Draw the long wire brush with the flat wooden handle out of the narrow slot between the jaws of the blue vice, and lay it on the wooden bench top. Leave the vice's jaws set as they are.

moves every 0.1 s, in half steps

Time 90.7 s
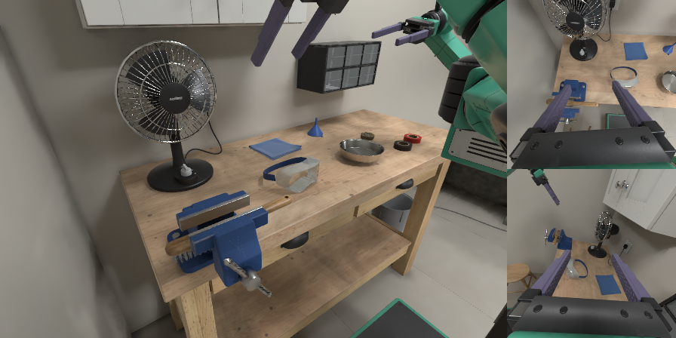C528 R592504457408521466462482591080e685546448 L508507366461576552577496564080e552511286

R502498499 L502498499
L503506498499496498500
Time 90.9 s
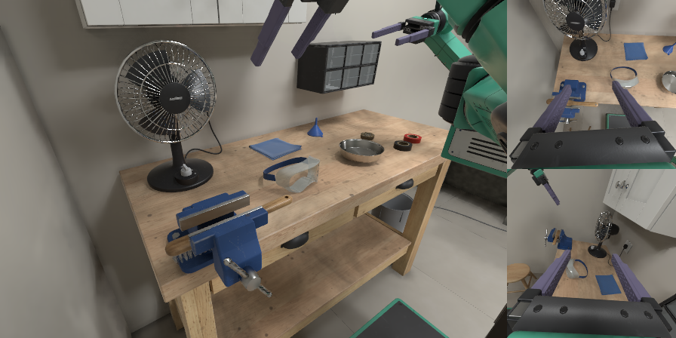C528 R592504457408521466462482591080e685545448 L508507366461576552576495565080e552511286

L503516498499488496497
L504528499498478494500
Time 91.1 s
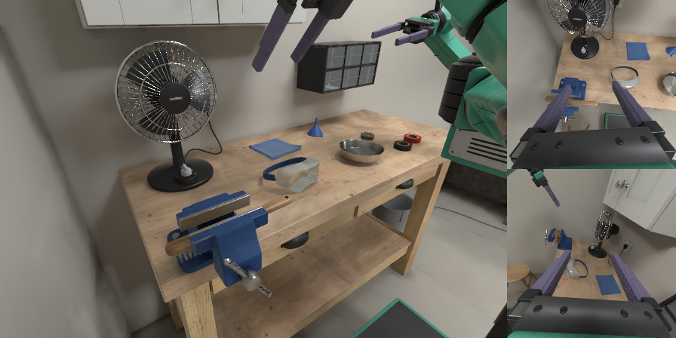C528 R592504457408521466462482591080e685545448 L508510366459577549572494569079e553511286

L506540498499470491495
L508546497499466491500
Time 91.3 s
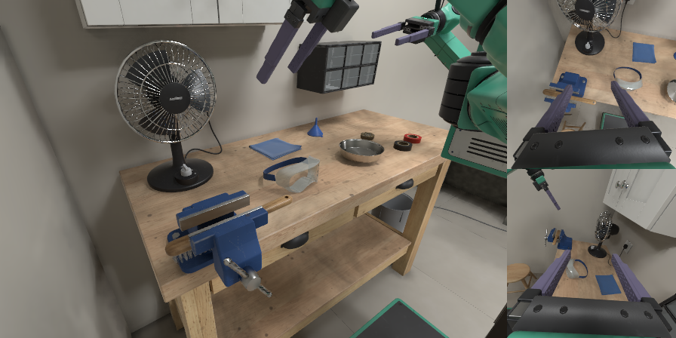C528 R592504457408521466462482591080e685545448 L509515366457579543563492577075e555510285

L507546495497466490497
L505544494497466490500
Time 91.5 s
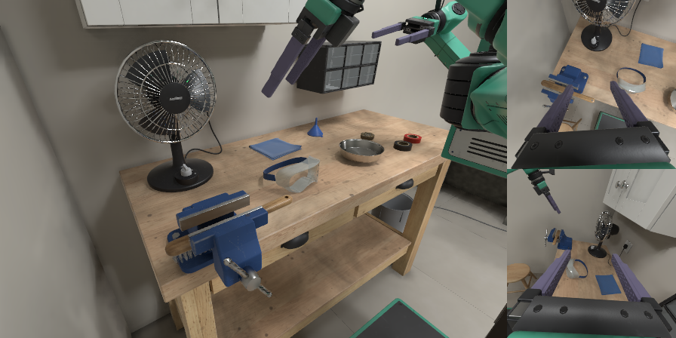C528 R592504457408521466462482591080e685545448 L509520365454581537553491585072e557508285

L504546495497466490500
L505546497497466490500
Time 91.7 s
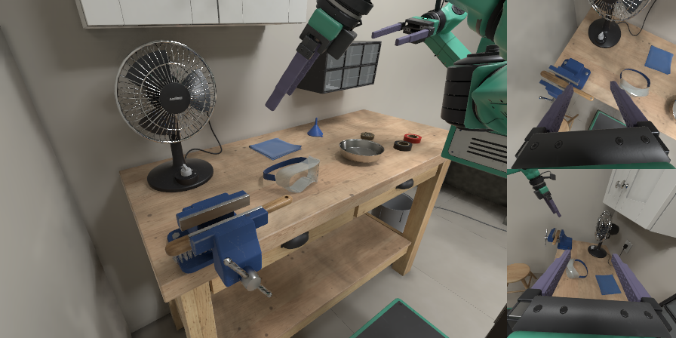C528 R592504457408521466462482591080e685545448 L509525365453583530541490591072e558506285

L505546497496466488495
L507546495496466488500
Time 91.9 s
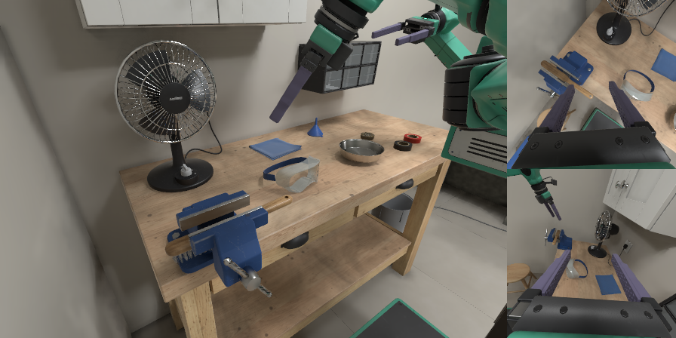C528 R592504457408521466462482591080e685545448 L510530365454586523528490595067e557503286

L507546495497466490500
L504546495497466490500
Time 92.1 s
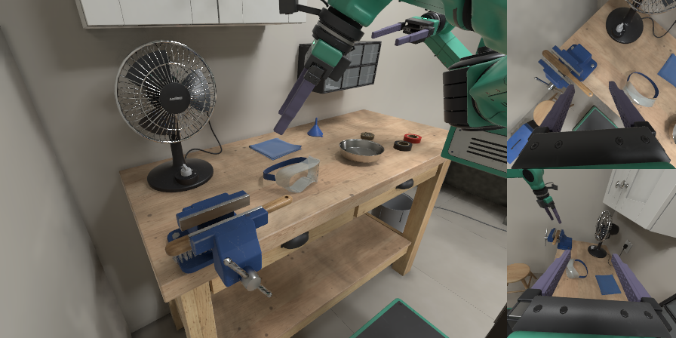C528 R592504457408521466462482591080e685545448 L510535364455588516515490598067e556501287

L504548495497466490495e473484517
L504550495497466490500
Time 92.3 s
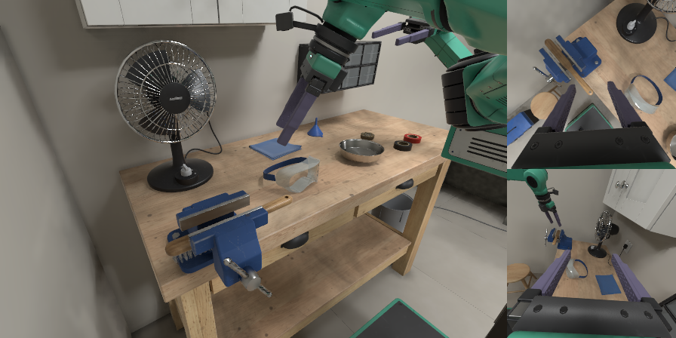C528 R592504457408521466462482591080e685545448 L510541364456590509502491600062e553499289

L505550494497466490500
L504548492497466490500
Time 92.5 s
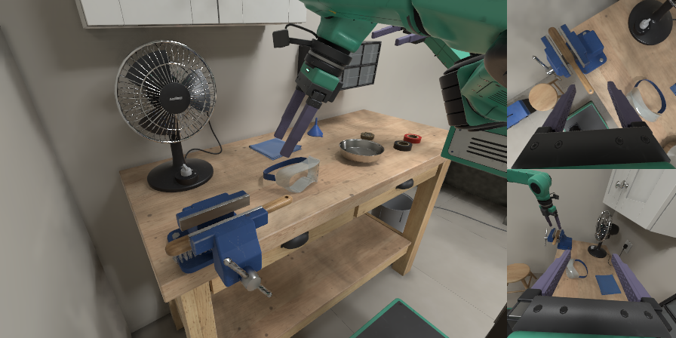C528 R592504457408521466462482591080e685545448 L511547363459591503489492599062e550497291

L503544493497466490495
L500544493497466490500
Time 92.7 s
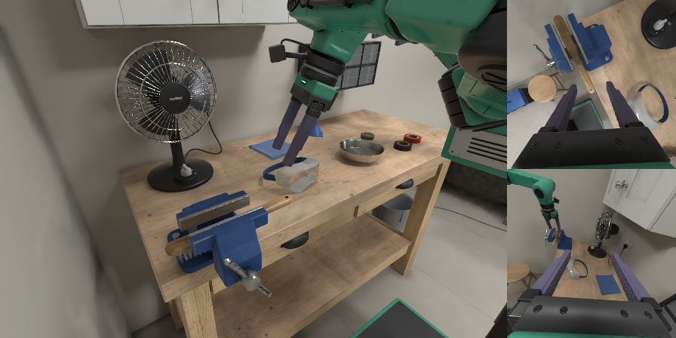C528 R592504457408521466462482591080e685545448 L511551363463593497476494597057e547496293

L501546492497466490500
L501544492496466491500
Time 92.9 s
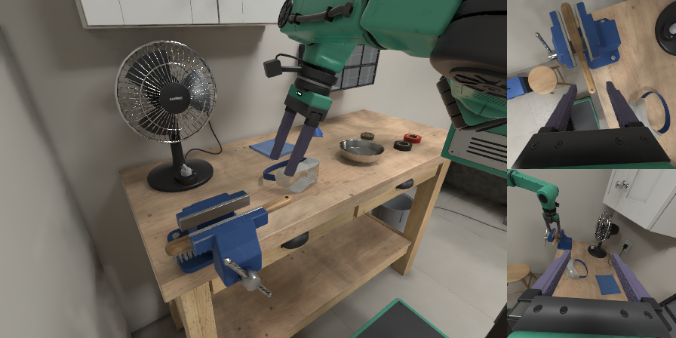C528 R592504457408521466462482591080e685545448 L511557362468594491464496593057e543496296

L500542490496468491495
L499534491499474491500
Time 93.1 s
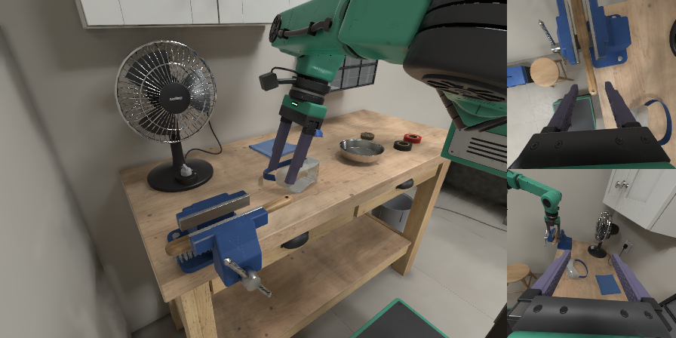C528 R592504457408521466462482591080e685545448 L510561361472595486453499588052e540496298

L498524494499480496500
L499514496500488497500
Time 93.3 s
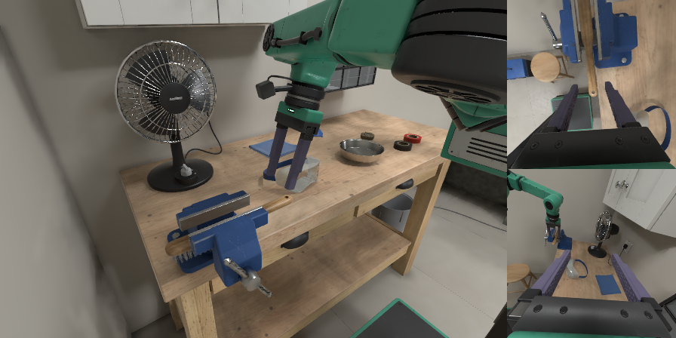C528 R592504457408521466462482591080e685545448 L510564361475595484447500585052e538497300

hold
L502498499500500500500
